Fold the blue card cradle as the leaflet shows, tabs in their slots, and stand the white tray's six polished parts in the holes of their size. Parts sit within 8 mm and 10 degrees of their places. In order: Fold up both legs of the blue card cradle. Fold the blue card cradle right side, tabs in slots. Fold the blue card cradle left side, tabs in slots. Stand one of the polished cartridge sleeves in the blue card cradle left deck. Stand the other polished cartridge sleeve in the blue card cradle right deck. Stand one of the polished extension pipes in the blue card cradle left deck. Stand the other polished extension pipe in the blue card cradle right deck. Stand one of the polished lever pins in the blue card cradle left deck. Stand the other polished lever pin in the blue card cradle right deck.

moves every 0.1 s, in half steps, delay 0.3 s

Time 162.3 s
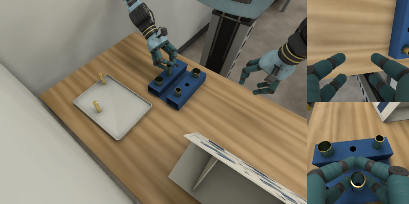C556 R515623378553561440425499434000t518493627i519504626m481517631r481484630e467583484 L578608341479596517427473563037t519527632i519474631m481474631r481526632e665558346

R501512502
R499512503
R499512503
R499512503
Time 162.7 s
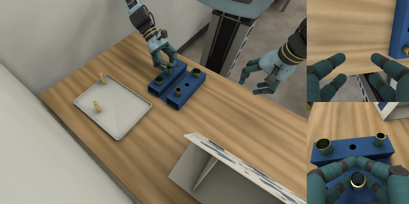C556 R515626378552561440425499434000t518493627i519504626m481517631r481484630e468583484 L578608341479596517427473563037t519527632i519474631m481474631r481526632e665558346

R501512502
R501508502
hold
hold
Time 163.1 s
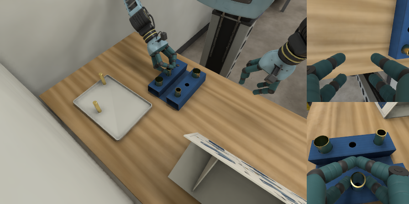C556 R515628378552561440425499434000t518493627i519504626m481517631r481483630e468584484 L578608341479596517427473563037t519527632i519474631m481474631r481526632e665558346

R501500502
hold
hold
Rt500506498i500491495m500475488r500525488
Rt500496501i500503501m500488495r500512495
